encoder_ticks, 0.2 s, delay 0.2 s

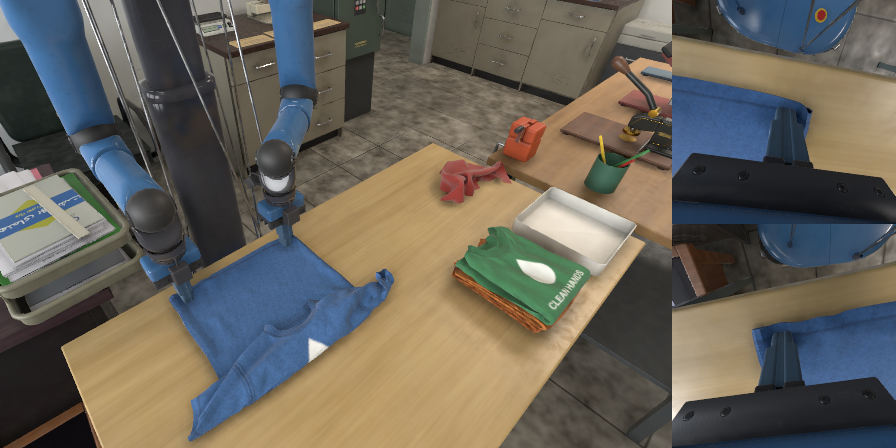R joints -3 -23 119 0 -96 -1, 292 -204 14, 1 0 -100, -7 100 0, 0. L joints -41 -15 114 0 -98 46, 276 45 14, 1 0 -100, -8 100 0, 0. Torso joints 724. Base. Camera 872 -259 650, -59 45 -66, 60 80 0
2013,1786,3404,2049,957,2035,0,1578,1872,3341,2044,935,2567,0,724,0,0,2048

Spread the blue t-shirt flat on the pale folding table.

2015,1779,3404,2049,960,2033,0,1571,1866,3337,2047,940,2574,0,724,0,0,2048
